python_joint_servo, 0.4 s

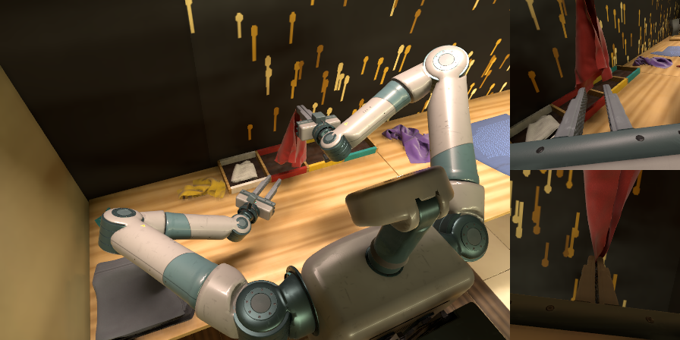R joints 125 28 -125 136 27 -92 -56, 665 -155 428, 97 -10 -21, 10 99 0, 2. L joints 84 39 -122 129 141 48 -66, 571 -16 212, 63 -76 -14, -77 -64 0, 30. Torso joints 735. Base. Camera -118 326 1097, 63 -25 -73, -37 -93 -1
right.servo_j([2.182, 0.491, -2.187, 2.371, 0.476, -1.614, -0.979])
right.gripper.move(0.002)
left.servo_j([1.466, 0.673, -2.126, 2.259, 2.462, 0.842, -1.144])
left.gripper.move(0.030)
torso.move(0.735)
base.move(0.000, 0.000, 0.000)

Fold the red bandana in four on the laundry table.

right.servo_j([2.182, 0.492, -2.187, 2.371, 0.475, -1.613, -0.979])
right.gripper.move(0.000)
